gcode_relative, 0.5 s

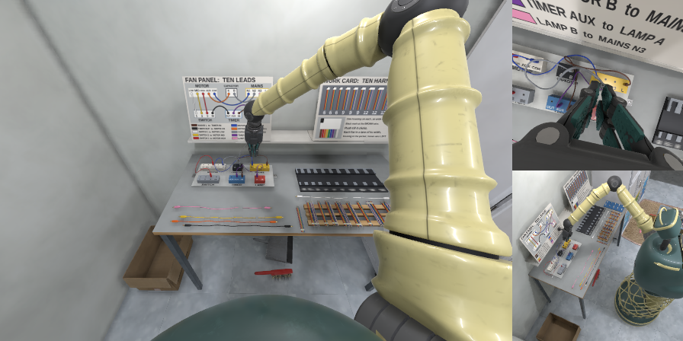R 828 -241 155, 23 -5 -97, -35 -94 -4, 8. Base. Head -18 40. Camera 130 -27 638, 73 -24 -64, -31 -95 0

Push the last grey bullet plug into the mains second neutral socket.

G91 G1 X4.9 Y-15.6 Z-28.6 A-2.7 B-3.4 C1.2 S0.0
